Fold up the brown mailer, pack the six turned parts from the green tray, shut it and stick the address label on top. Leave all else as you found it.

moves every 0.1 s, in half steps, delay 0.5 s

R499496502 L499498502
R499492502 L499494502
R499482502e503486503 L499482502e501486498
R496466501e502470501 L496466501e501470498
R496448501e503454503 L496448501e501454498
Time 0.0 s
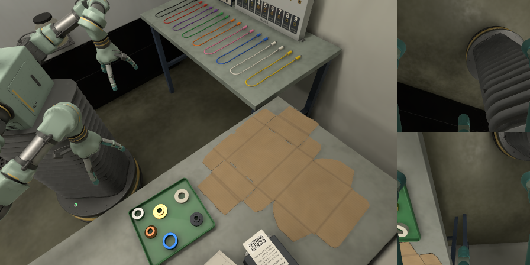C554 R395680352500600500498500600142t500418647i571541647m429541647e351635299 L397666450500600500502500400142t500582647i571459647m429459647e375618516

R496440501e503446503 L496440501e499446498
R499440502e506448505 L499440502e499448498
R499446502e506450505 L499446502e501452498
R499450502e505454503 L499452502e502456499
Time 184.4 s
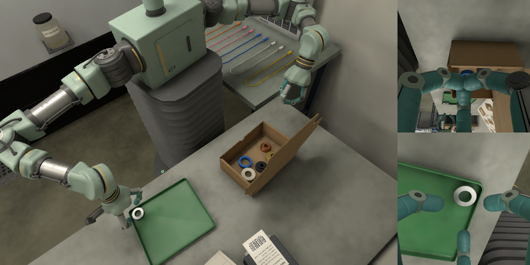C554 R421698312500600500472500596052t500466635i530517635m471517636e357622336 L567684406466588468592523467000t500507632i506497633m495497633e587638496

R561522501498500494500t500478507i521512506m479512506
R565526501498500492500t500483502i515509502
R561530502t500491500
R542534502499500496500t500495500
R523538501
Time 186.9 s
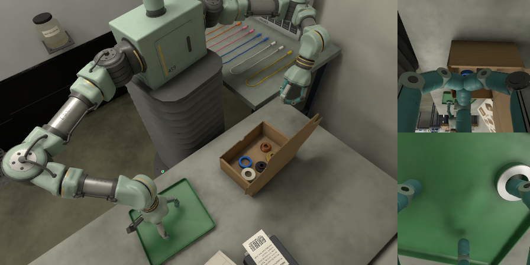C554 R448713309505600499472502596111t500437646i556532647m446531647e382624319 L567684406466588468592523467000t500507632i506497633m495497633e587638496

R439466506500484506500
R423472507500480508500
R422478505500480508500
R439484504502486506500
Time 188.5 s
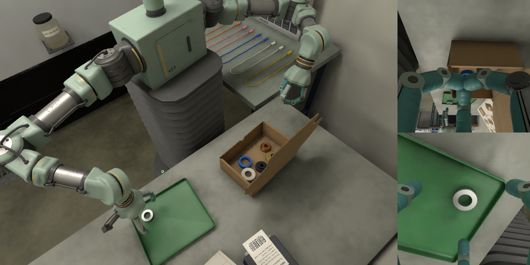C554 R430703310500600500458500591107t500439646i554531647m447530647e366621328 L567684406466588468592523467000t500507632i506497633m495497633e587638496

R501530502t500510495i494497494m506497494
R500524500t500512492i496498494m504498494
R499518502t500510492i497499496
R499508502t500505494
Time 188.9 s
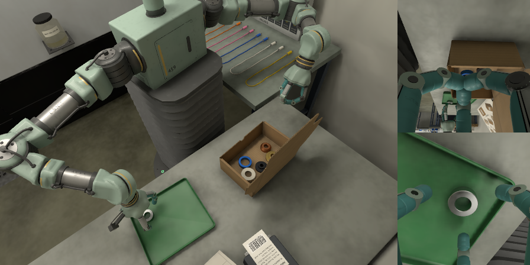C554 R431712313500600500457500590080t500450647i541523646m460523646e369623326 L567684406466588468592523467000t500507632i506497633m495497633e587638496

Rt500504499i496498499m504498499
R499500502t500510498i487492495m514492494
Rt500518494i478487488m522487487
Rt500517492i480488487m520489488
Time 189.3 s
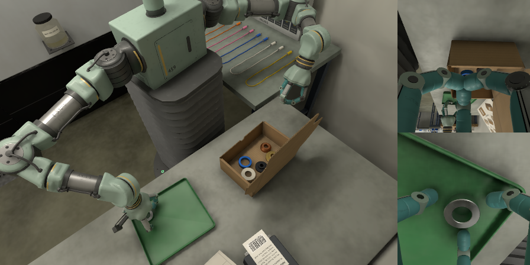C554 R431718313500600500457500590058t500461641i532518638m469518637e371624325 L567684406466588468592523467000t500507632i506497633m495497633e587638496

Rt500494499i509505502m490505503
Rt500497499i495497498m503498499
R501500502t500509495i483491489m515491490
R501504502t500520490i472484478m528484479
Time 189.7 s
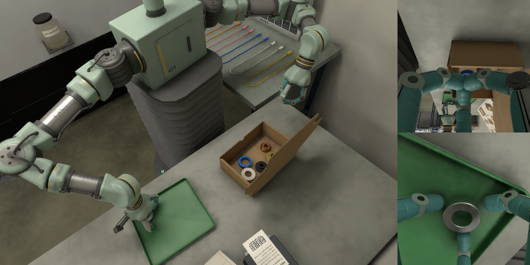C554 R431719313500600500457500590041t500470637i524514635m477514634e371625325 L567684406466588468592523467000t500507632i506497633m495497633e587638496

Rt500523487i472485476m528485477
R498502501t500522489i472485478m527485479
hold
Rt500521489
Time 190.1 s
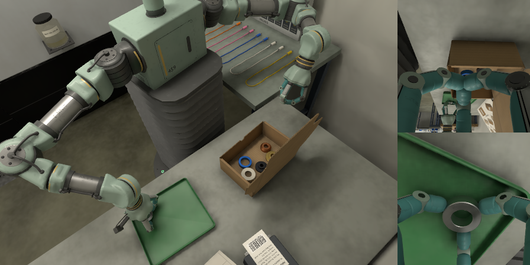C554 R431719313500600500457500590041t500468635i523513633m477513633e371625325 L567684406466588468592523467000t500507632i506497633m495497633e587638496

hold
hold
hold
hold
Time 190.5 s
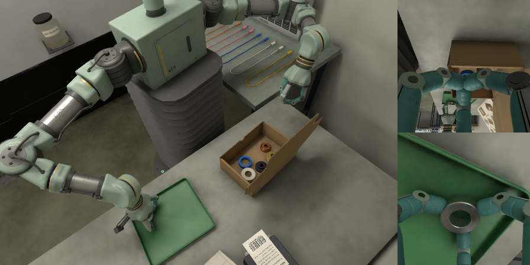C554 R431719313500600500457500591036t500470634i522511632m479512632e371625325 L567684406466588467592523467000t500507632i506497633m495497633e587638496

hold
R498498501
R498492501
R498476501
R501460502
R507440508
R519430515500498500500
R545432530500496500500i471487477e522480483
R571440543500494500500e554480465
R592450556500494500500e580480453
R602454561500494500500e600482449
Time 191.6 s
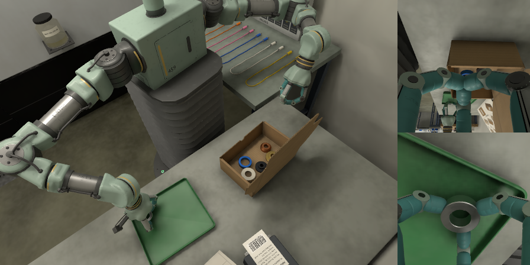C554 R431716313500600500458500591036t500470635i522511632m479512632e370624326 L567684406466588468592523467000t500507632i506497633m495497633e587638496

R606456566500492500500e612480450
R606454566500492500500e624478454
R604456567500492500500
R603456565500492500500
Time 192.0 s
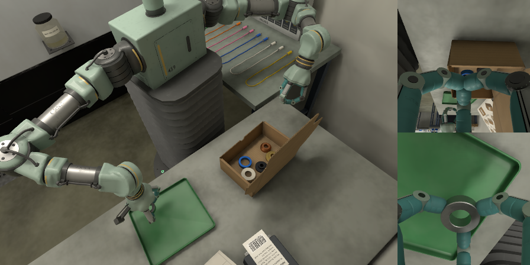C554 R438705317501600500456501590036t500470635i522511632m479512632e372621324 L567683406466588467592523467000t500507632i506497633m495497633e587638496

R604456567502492499500
R606460566502492499500
R606470566502492499500
R607482566500492500500e643492505
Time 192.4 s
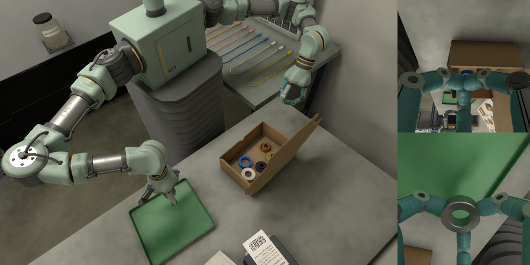C554 R460696330500600499451501587036t500470635i521511632m479512632e397616314 L567684406466588468592523467000t500507632i506497633m495497633e587638496

R607494566499492498500e640498514
R608502568499492498500e642504526
R608508568499492498500
R608508568500492500500
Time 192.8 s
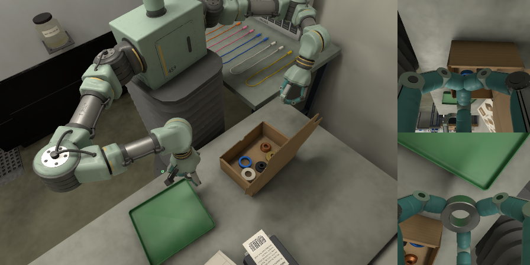C554 R476690340500600500448500585036t500470635i521511632m479512632e415614311 L567684406466588468592523467000t500507632i506497633m495497633e587638496

R608506568501492498500
R608506568501492498500
R607506566499492498500
R602506561499492498500
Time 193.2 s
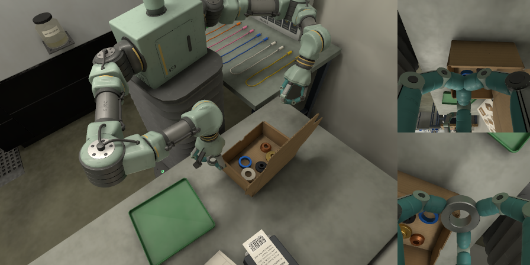C554 R496688352500600500443500582036t500470635i521511632m479512632e441613313 L567684406466588468592523467000t500507632i506497633m495497633e587638496

R580506551
R557502537499496498500
R529500520
hold
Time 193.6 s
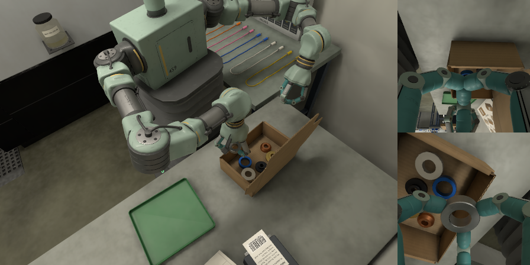C554 R517690365500600500439500579036t500470635i521511632m479512632e464616321 L567684406466588467592523467000t500507632i506497633m495497633e587638496

hold
hold
hold
R498496501
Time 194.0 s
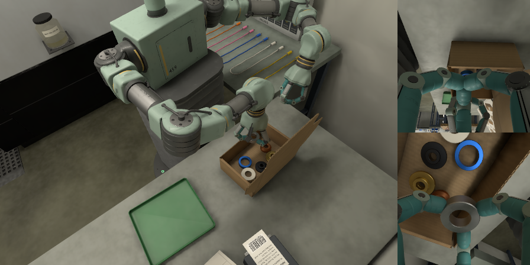C554 R533692375500600500436500577036t500470635i521511632m479512632e479618332 L567684407466588467592523467000t500507632i506497633m495497633e587638496

hold
hold
R496496499i471487477m526484478
hold
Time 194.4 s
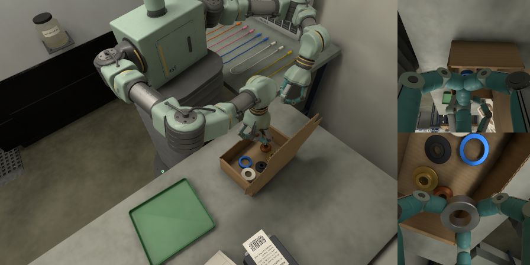C554 R535692376500600499436501577036t500470635i521511632m479512632e481618333 L567684406466588467592523467000t500507632i506497633m495497633e587638496

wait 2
R497514497502500499500
R496534493
R496558493
R496570495
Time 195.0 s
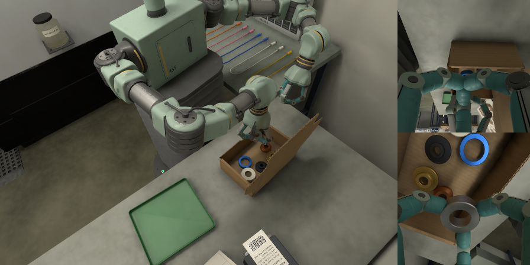C554 R535692376500600499436501577036t500470635i521511632m479512632e481618333 L567684406466588467592523467000t500507632i506497633m495497633e587638496

R496576499
R496574501500500500500
R496562501
R498550501
R498538501
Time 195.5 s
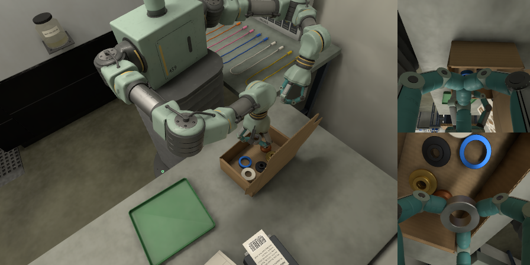C554 R534699375500600500436500577036t500470635i521511632m479512632e480624333 L567684406466588467592523467000t500507632i506497633m495497633e587638496

R498532501
R496524501
R496516499
hold
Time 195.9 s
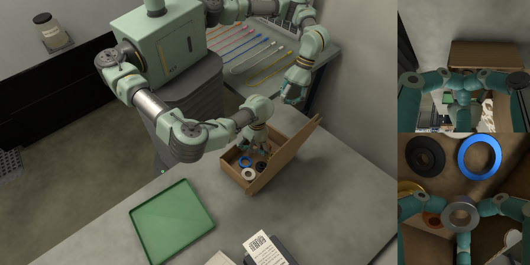C554 R534713375500600501436499577036t500470635i521511632m479512632e481633334 L567684406466588467592523467000t500507632i506497633m495497633e587638496

hold
R498498501
hold
hold
